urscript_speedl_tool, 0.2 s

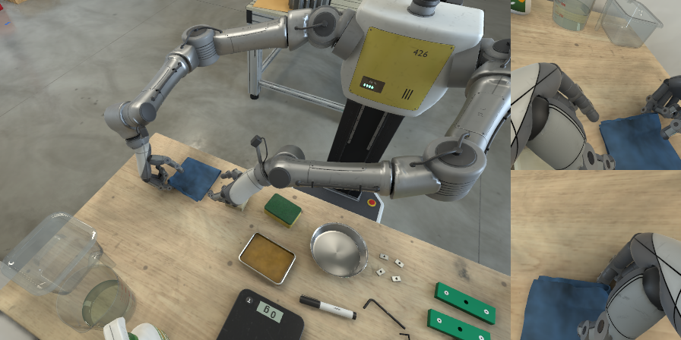R -242 728 509, 75 65 7, -44 59 -68, 22, tips 14 24 134, 16 77 135, 7 47 80, -11 43 71. L -102 685 457, -60 60 53, 53 -20 83, 28, tips 14 -20 134, 16 -81 135, 7 -47 80, -11 -44 71. Camera 759, 1 80 60, 100 -1 0

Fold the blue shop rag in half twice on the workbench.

speedl(in_tool([0.005, 0.022, -0.022, 0.00, 0.00, 0.00]), a=5) # right
rq_move(201) # right
set_thumb([0.000, 0.000, 0.000]) # right
set_index([0.003, -0.005, 0.000]) # right
set_middle([0.000, 0.000, 0.000]) # right
set_ring([0.000, 0.000, 0.000]) # right
speedl(in_tool([0.000, 0.000, 0.000, 0.00, 0.00, 0.00]), a=5) # left
rq_move(186) # left
set_thumb([0.000, 0.000, 0.000]) # left
set_index([0.000, 0.000, 0.000]) # left
set_middle([0.000, 0.000, 0.000]) # left
set_ring([0.000, 0.000, 0.000]) # left
